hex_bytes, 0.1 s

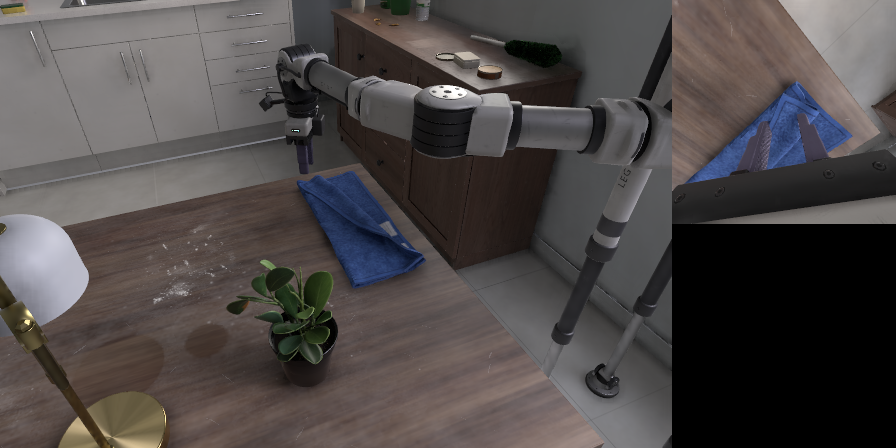R -83 489 891, 0 100 0, 18 0 98, 34. Camera 1321, -2 60 80, 100 3 0

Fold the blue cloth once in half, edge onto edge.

8118088307FE8006D6B14
